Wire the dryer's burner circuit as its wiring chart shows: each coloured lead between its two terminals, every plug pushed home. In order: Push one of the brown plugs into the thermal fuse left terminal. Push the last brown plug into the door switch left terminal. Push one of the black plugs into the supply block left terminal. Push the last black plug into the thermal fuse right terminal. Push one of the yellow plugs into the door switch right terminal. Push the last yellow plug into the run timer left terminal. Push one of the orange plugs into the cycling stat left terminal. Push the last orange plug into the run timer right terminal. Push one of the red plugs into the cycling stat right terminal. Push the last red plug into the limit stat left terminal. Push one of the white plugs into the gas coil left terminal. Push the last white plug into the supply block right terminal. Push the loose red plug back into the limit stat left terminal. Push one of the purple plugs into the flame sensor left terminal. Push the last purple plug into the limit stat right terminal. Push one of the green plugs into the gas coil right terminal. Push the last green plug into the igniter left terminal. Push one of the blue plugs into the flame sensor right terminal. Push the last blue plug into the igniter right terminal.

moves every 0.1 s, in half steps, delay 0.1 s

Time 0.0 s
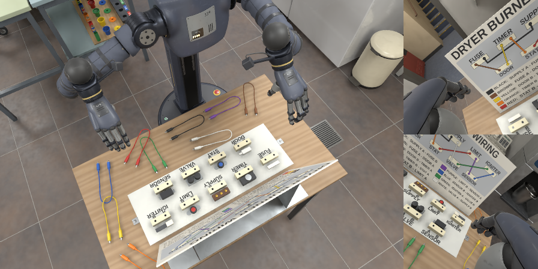C563 R423713362500600500550500414096t515488623i521606624m504606625r487607622l472604602e369724416 L551703374500600500450500586096t515512623i521394624m504394625r487393622l472396602e568710445

hold
Rm500498500
Ri498500500m500481499r500489501l500498501
Ri496500500m500456485r500458494l502476507
Ri495500500m502445462r502437467l506446496
Rm502459456r503449447l507439468
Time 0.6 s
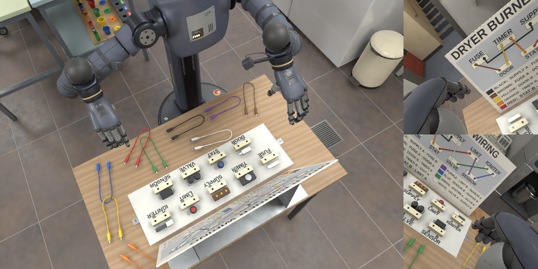C563 R423713362500600500550500414080t515488623i517606624m504561609r488563614l474577609e369724416 L551703374500600500450500586096t515512623i521394624m504394625r487393622l472396602e568710445

Ri498500500m502482469r502476456l505461455
Rl501489465
Rm500499494r500500496l500501484
Rm500500495r500500498l500501494
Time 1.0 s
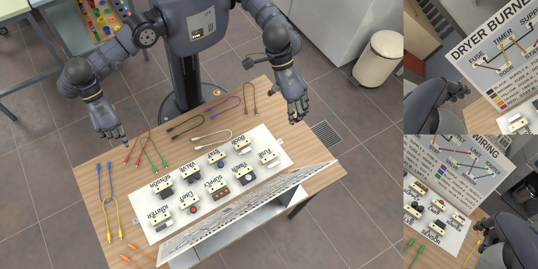C563 R423713362500600500550500414071t515488623i516605624m506543578r490539570l478539563e369724416 L551703374500600500450500586096t515512623i521394624m504394625r487393622l472396602e568710445

Rr500501496l501500497
Re503502501 Le501500502
R500502500r500500498 L500502500
Rr500500499e506504504 Le504498505
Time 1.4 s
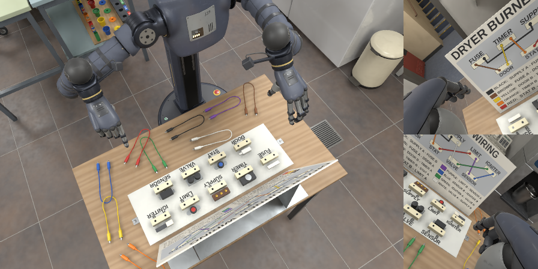C563 R423713362500600500551500414072t515488623i516605624m506544574r490540567l479539560e370724416 L551702374500600500450500586096t515512623i521394624m504394625r487393622l472396602e568710445

Re507504505 Le504496505
Re510502506 Le505492506
Re508502507 Le505494506
Re509500509 Le505492506
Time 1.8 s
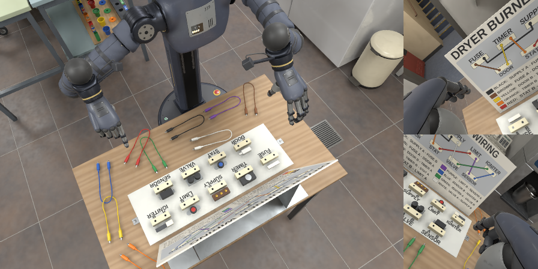C563 R423713362500600500551500414072t515488623i516605624m506544574r490540566l479539560e372725417 L551703374500600500450500586096t515512623i521394624m504394625r487393622l472396602e569709446

Re510500511 Le503492507
Re509498514 Le504490509
Re508496516 Le504492509
Re508494516 L501500502e504490509
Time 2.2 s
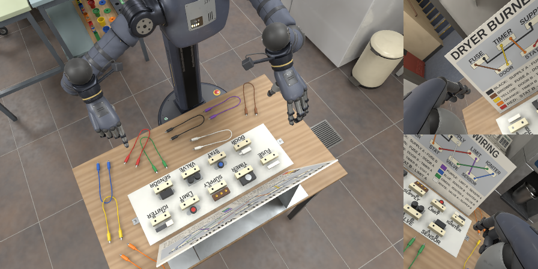C563 R423713362500600500550500414072t515488623i516605624m506544574r490540566l479539560e373724420 L551703374500600500449500586096t515512623i521394624m504394625r487393622l472396602e570707448

Re509494518 Le503490510
Re509492518 Le503488510
R501498502e506490517 Le503488510
Re504492513 Le502490508
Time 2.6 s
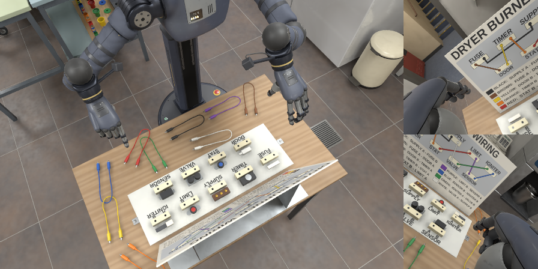C563 R423713362500600500551500414072t515488623i516605624m506544574r490540566l479539560e375722424 L551703374500600500450500586096t515512623i521394624m504394625r487393622l472396602e570704450

Re504494509 L500498500e503492505
hold
hold
hold
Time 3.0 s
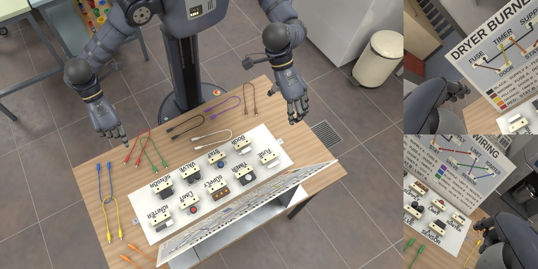C563 R423713362500600500551500414072t515488623i516605624m506544574r490540566l479539560e376722425 L551703374500600500450500586096t515512623i521394624m504394625r487393622l472396602e571703451

R500498500
L501498502
hold
L503500501
L511506510498502505500e519506516
L523512525494504510500e543514535
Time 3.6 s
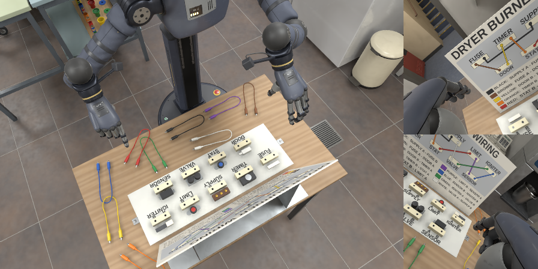C563 R423713362500600500550500414072t515488623i516605624m506544574r490540566l479539560e376722425 L552703375499600500450500587096t515512623i521394624m504394625r487393622l472396602e572704452

L540520541490506516500e568524558
L555528554489506523500e574538576
L560528556488508526500
L557528555486508527500
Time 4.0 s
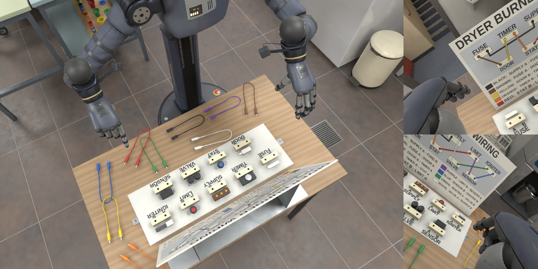C563 R423713362500600500551500414072t515488623i516605624m506544574r490540566l479539560e376722425 L562708384484598492454500589096t515512623i521394624m504394625r487393622l472396602e586711466

L555528556486508527500
L558530556488508526500
L561530557488510526500
L563528558488510526500
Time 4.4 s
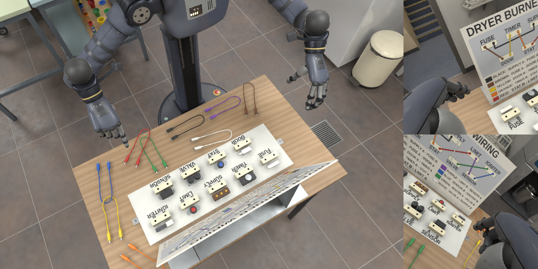C563 R423713362500600500551500414072t515488623i516605624m506544574r490540566l479539560e376722425 L573714396465592484460501592096t515512623i521394624m504394625r487393622l472396602e593723486

L563528557488508526500
L559528554488508526500
L553532550488508526500
L547538546487508524500
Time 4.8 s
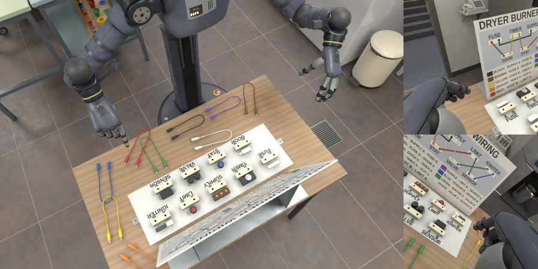C563 R423713362500600500551500414072t515488623i516605624m506544574r490540566l479539560e376722425 L585720407447582478466503594096t515512623i521394624m504394625r487393622l472396602e594730504

L534556539489506523500
L524574533490506520500
L517582527490508520500
L516582524490508520500
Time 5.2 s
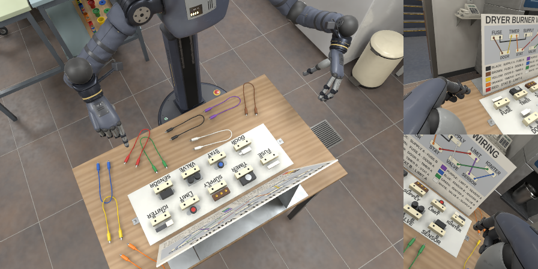C563 R423713362500600500551500414072t515488623i516605624m506544574r490540566l479539560e376722425 L590734415434570475470505595096t515512623i521394624m504394625r487393622l472396602e589738515

L516572519491506518500
L513562518492504515500
L510548515494504512500
L506534513497502508500
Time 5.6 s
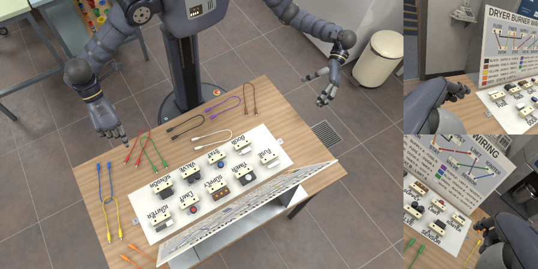C563 R423713362500600500551500414072t515488623i516605624m506544574r490540566l479539560e376722425 L593747419425561474473508596096t515512623i521394624m504394625r487393622l472396602e583743519

L503518507
L502506504498500501500
L500500500
hold
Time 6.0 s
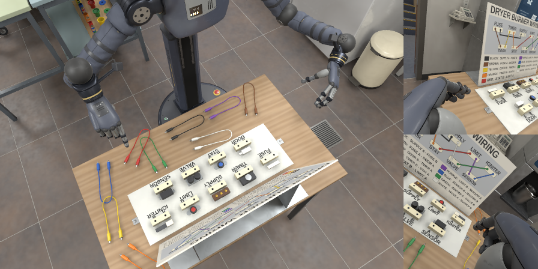C563 R423713362500600500551500414072t515488623i516605624m506544574r490540566l479539560e376722425 L593749420424559473473509596096t515512623i521394624m504394625r487393622l472396602e582744520

Rt500503501i500497501
R514508502496496502500t500511501i500489501e492494506
R531516505495492503500t500511501i500489501e484488512
R553528508491488504500t500512500i500487500
R571536508487484506500t500511500i500487500
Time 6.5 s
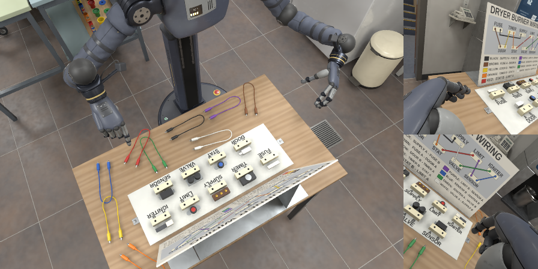C563 R428715363498600497554499416055t515498624i516594625m506544574r490540566l479539560e374720427 L593749419424559473473509596096t515512623i521394624m504394625r487393622l472396602e582744520

R582542510486480507500t500513500i500487500
R584544509486480507500t500514500i500487500
R581546508486480507500t500512500i500488500
R579546507486480507500t500510500i500488500
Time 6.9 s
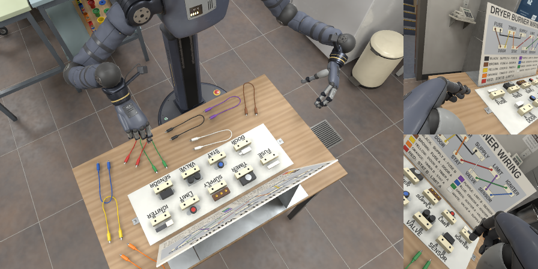C563 R447726364493599486567494426029t515515624i516576625m506544574r490540566l479539560e375721425 L593749419424559473473509596096t515512623i521394624m504394625r487393622l472396602e582744520

R579546509486482507500t500509500i500496500
R581546508486482507500t500507500i500496500
R582546510486480507500t500505499i500492499m500500499l500500499
R582546510485480505500t500501500i499498500m500500501
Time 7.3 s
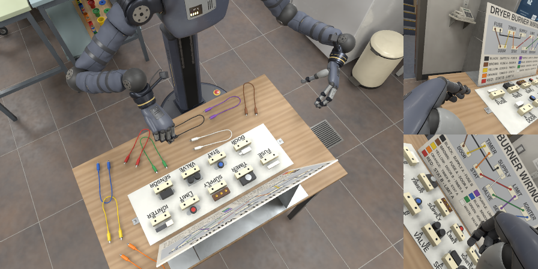C563 R464736366490596474577491437016t515525624i516568625m506543574r490540566l479539560e381723419 L593749419424559473473509596096t515512623i521394624m504394625r487393622l472396602e582744520

R581546512485480505500t500508498i500493498m500500499
R581544517487480506500t500500501i500502500m500500501
R575536533487482506500
R572530548487482506500t500497501
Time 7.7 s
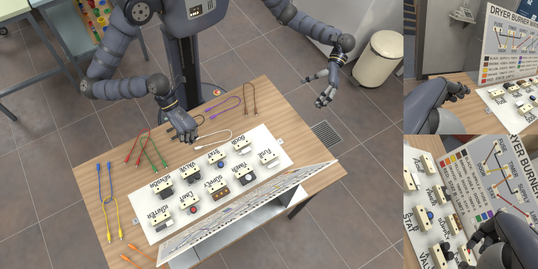C563 R481745370490593464586490449013t515527624i516567625m506543574r490540566l479539559e393732417 L593749419424559473473509596096t515512623i521394624m504394625r487393622l472396602e582744520

R570526558487482506500t500499500i499502501
R570526558487482506500
R571528557487482506500
R573532556487482506500
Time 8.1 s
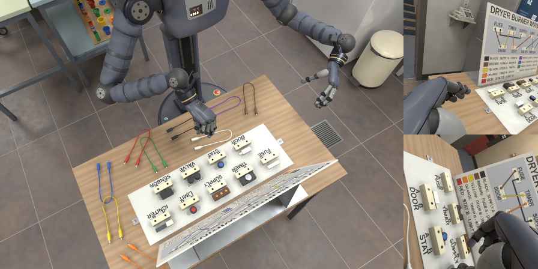C563 R494750380491589455591490460015t515526625i515569626m506543574r490540566l479539559e405741418 L593749420424559473473509596096t515512623i521394624m504394625r487393622l472396602e582744520

R574530553487482506500
R574528553487484506500
R574528553487484506500
R574530558487482506500
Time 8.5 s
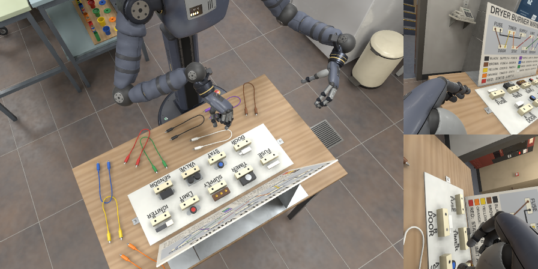C563 R510756391492584446596491473015t515526625i515569626m506543574r490540566l479539559e418748421 L593749419424559473473509596096t515512623i521394624m504394625r487393622l472396602e582744520

R572530559487482506500
R567530557488482508500
R564532556490482507500
R561536557489484505500
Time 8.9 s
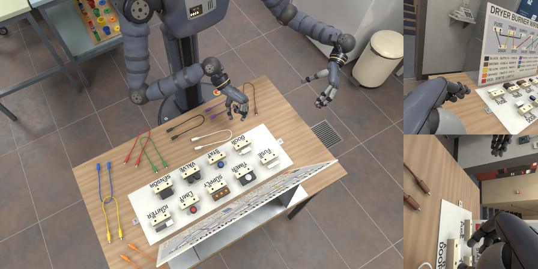C563 R525762403495578437599495486015t515526625i515569626m506543574r490540566l479539559e431752426 L593749419424559473473509596096t515512623i521394624m504394625r487393622l472396602e582744520

R558538561491486504500
R554540563491488504500
R549536556493488503500
R542532546495490503500
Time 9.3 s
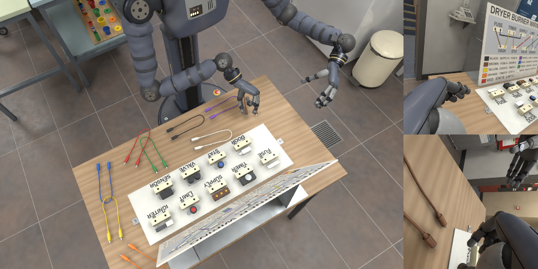C563 R538770415499573432600498496015t515526625i515569626m506543574r490540566l479539559e440755432 L593749419424559473473509596096t515512623i521394624m504394625r487393622l472396602e582744520

R533524533495492503500
R525516524496494502500
R513508514
hold
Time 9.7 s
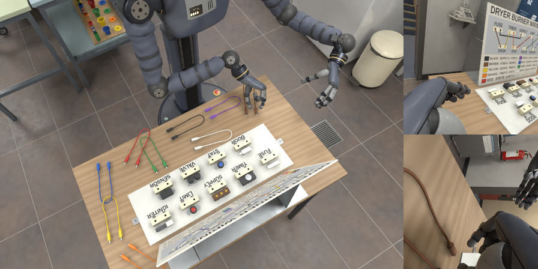C563 R544775422501571429600500502015t515526625i515569626m506543574r490540566l479539559e444755435 L594749419424559473473509596096t515512623i521394624m504394625r487393622l472396602e582744520

hold
hold
hold
hold
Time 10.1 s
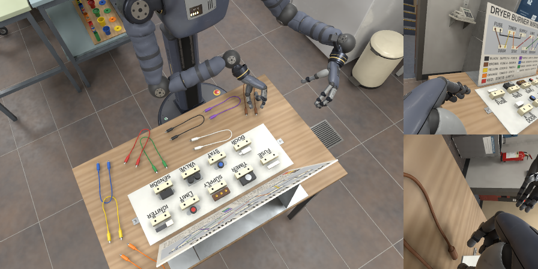C563 R545775422501571429600500502015t515526625i515569626m506543575r490540566l479539559e444755435 L593749419424559473473509596096t515512623i521394624m504394625r487393622l472396602e582744520

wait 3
R500508500
R498516501
R498520501e494498496
R498520501
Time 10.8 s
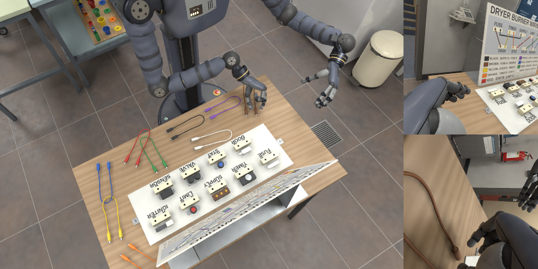C563 R544778422501571429600500502015t515526625i515569626m506543574r490540566l479539559e444755435 L594749419424559473473509596096t515512623i521394624m504394625r487393622l472396602e582744520

R499520498
R499520498
hold
R498504501
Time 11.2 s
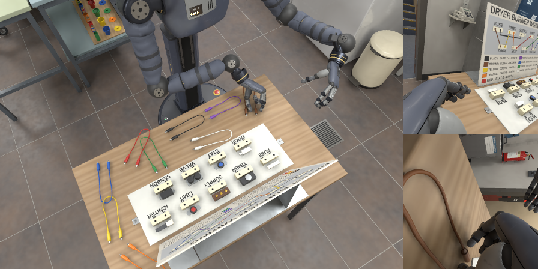C563 R544781422501571429600500502015t515526624i515569626m506543574r490540566l479539559e443755435 L593749419424559473473509596096t515512623i521394624m504394625r487393622l472396602e582744520

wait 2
R500504500t501499500
R500506500i500499499
hold
R499506498
Rt503500500i501499500
Rt503500500
Rt502504500i501497500m500500499
Rt502513497i502489497m500500497r500501498l500501498
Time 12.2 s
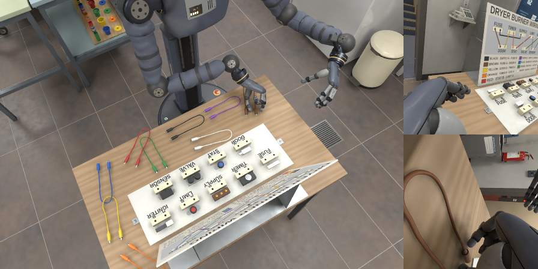C563 R545781422502571429600499502016t514525624i515568625m506543574r490540566l479539559e443755435 L593749420424559473473509596096t515512623i521394624m504394625r487393622l472396602e582744520

Rt503522494i503480494r500500497l501500497
Rt504524492i504477492m500500497r500500497l501500497
Rm500500497r500500497l501501498 L500500500
Rt502515494i503484494m500500497r500500497l501501498
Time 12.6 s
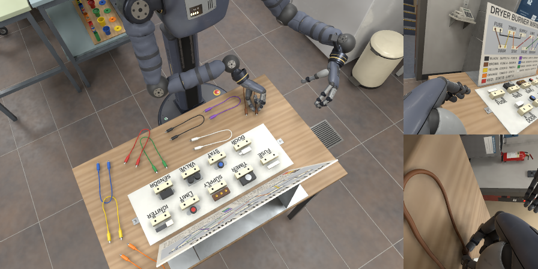C563 R545781422502571429600499502000t515538621i517559623m506544570r490540562l479540556e443755435 L593749420424559473473509596096t515512623i521394624m504394625r487393622l472396602e582744520

Ri502483494m500500497r500500497l500500498
Rt502515494m500500497r500500497l500500498
Rt502516494i502481493m500500497l500500498
R499504498t503517494m500500497r500501497l500501498
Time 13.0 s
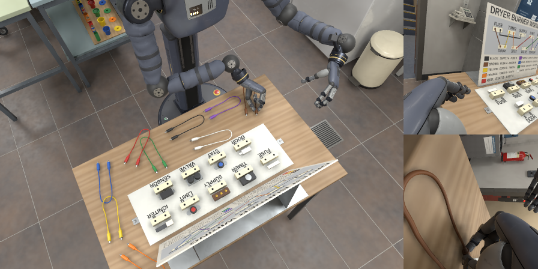C563 R545781422502571429600499502000t514539622i516559623m506544567r490540559l479540553e443755435 L593749420424559473473509596096t515512623i521394624m504394625r487393622l472396602e582744520

R499498498i504480492m500500497l500501498
R499490498
R499484498t504519493m500501498r500501499l500501499
R497484499
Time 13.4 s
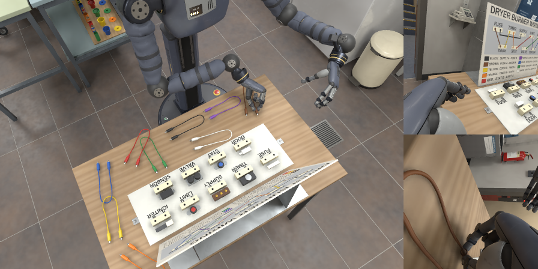C563 R544779422501571430600500502000t513540622i523557624m506544563r490541557l478541551e443755435 L593749419424559473473509596096t515512623i521394624m504394625r487393622l472396602e582744520

R500480500t506512496i496487495m500501499r500501499
R502478499t503503500i494496499r500501499
R501478502t503503500i497497499r499502499
R501482502t502495504i497506503m500499511r500499510l501497508
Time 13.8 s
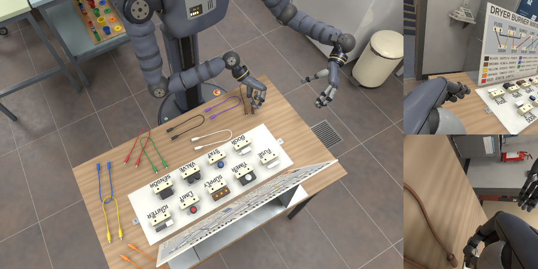C563 R544775422501571429600500502000t512543622i517552623m506545563r490542556l478542551e444755435 L593749420424559473473509596096t515512623i521394624m504394625r487393622l472396602e582744520

R500490500t503498503i499503503m500499512r500498510
Rt503499502
Rt501503500i500496500
Rt501502500i501495500
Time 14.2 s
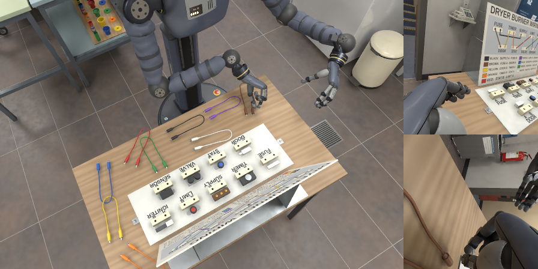C563 R544774422501571429600500502000t515542624i516555626m506544574r490540566l479539559e445755435 L594749420424559473473509596096t515512623i521394624m504394625r487393622l472396602e582744520

Rt501506498i501494498
Rt501499500i500503500m500500499
Rt500482503i498522503
Rt499469503i497538501
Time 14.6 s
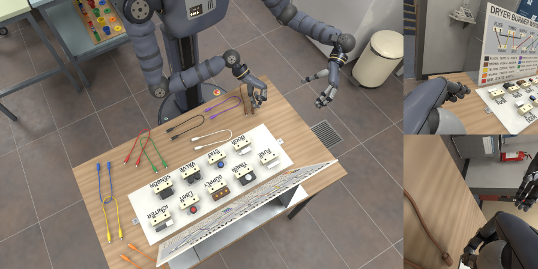C563 R544774422501571429600500502007t515533626i515567628m506544574r490540566l479539559e445755435 L594749420424559473473509596096t515512623i521394624m504394625r487393622l472396602e582744520

Rt500451499i499542498m500500501
Rm500500501
Rt501475496i501515497
Ri501508498
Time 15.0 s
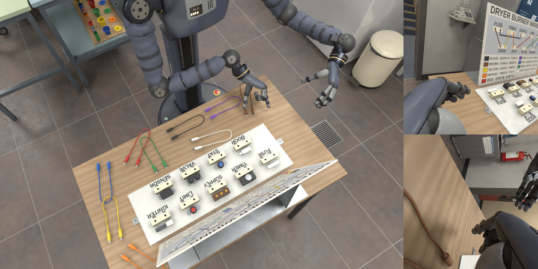C563 R544774422501571429600500502066t515491624i515601625m506544574r490540566l479539559e445755435 L593749420424559473473509596096t515512623i521394624m504394625r487393622l472396602e582744520

hold
Ri500504499
hold
hold
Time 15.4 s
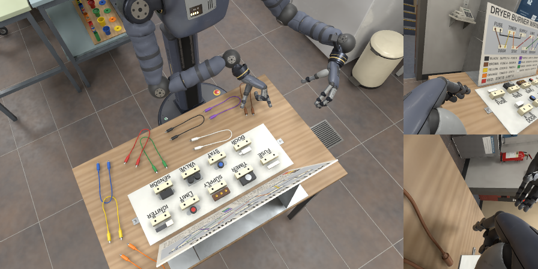C563 R544774422501571429600500502071t515488623i515605624m506544575r490540566l479539559e445755435 L593749420424559473473509596096t515512623i521394624m504394625r487393622l472396602e582744520

Rt500509501i500496501
Rt500516501i500488502
Rt500515498i500483498
Rt500512493i500486495
Rt500513484i500488486
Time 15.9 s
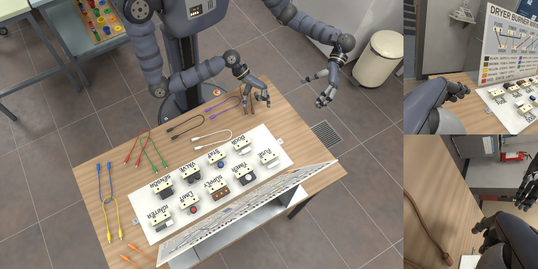C563 R544774422501571429600500502048t515504623i515590624m506544575r490540566l479539559e445755435 L593749420424559473473509596096t515512623i521394624m504394625r487393622l472396602e582744520

Rt501510485i501489485
Rt501511490i501490489
Rt501511496i501490495
Rt501510499i501491499
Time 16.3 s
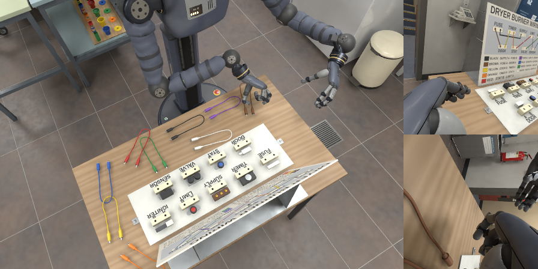C563 R544774422501571429600500502027t517518607i516576608m506544575r490540566l479539559e445755435 L593749420424559473473509596096t515512623i521394624m504394625r487393622l472396602e582744520

Rt500503499i501495500
Ri501496500
hold
Rt500501500i500498500
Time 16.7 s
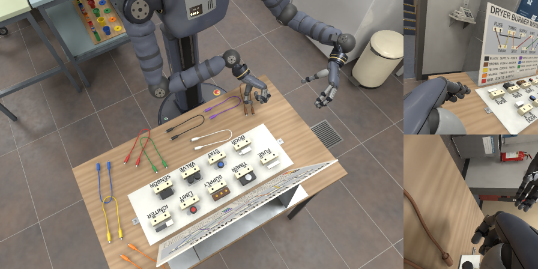C563 R544774422501571429600500502017t517523606i518567608m506544574r490540566l479539559e445755435 L593749420424559473473509596096t515512623i521394624m504394625r487393622l472396602e582744520

Rt501504500
Rt500501499i500498499
Rt500505499i501494498m500500497r500500498l500501499
Rt500501500i500499500m500500499r500500501l500500501
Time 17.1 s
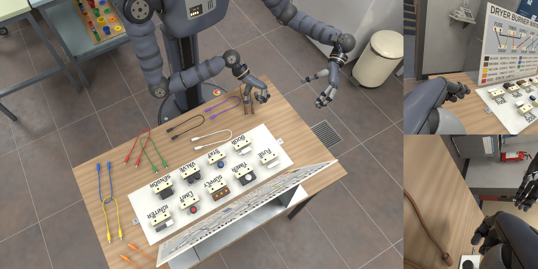C563 R544774422501571429600500502013t517526606i518565607m506544574r490540565l479539559e445755435 L593749420424559473473509596096t515512623i521394624m504394625r487393622l472396602e582744520

Rt500504499i500497499m500500498r500500499l500500499
Rt500500501i499503501m500500502r500500501l500500501
Rt500499501
hold
hold
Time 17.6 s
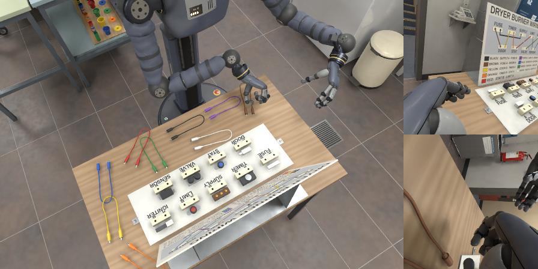C563 R544774422501571429600500502012t517528607i517566608m506544574r490540566l479539560e445755435 L593749420424559473473509596096t515512623i521394624m504394625r487393622l472396602e582744520

Rt501497504i499505506
Rt501487513i498516515
Rt500473517i498530516
Rt500469513i499533509
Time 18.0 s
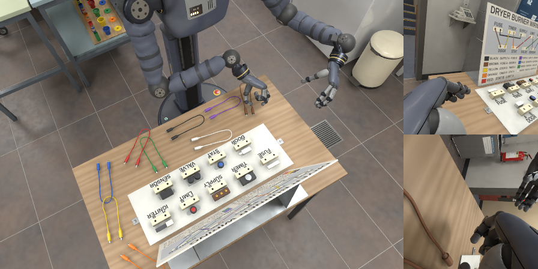C563 R544774422501571429600500502044t518508623i515590625m506544575r490540566l479539560e445755435 L593749420424559473473509596096t515512623i521394624m504394625r487393622l472396602e582744520

Rt500474503i500521501
Rt497486499
Rt497493498i500503499
Ri500501500
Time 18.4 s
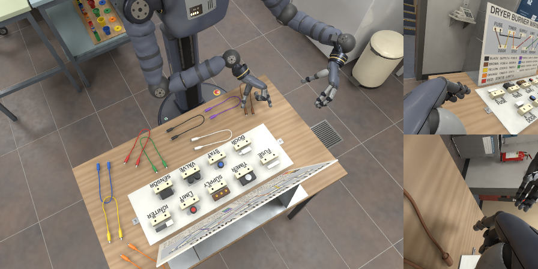C563 R544774422501571429600500502072t515487623i515605624m506544575r490540566l479539560e445755435 L593749420424559473473509596096t515512623i521394624m504394625r487393622l472396602e582744520

hold
hold
hold
R495504503493498499500t500508502i500496501
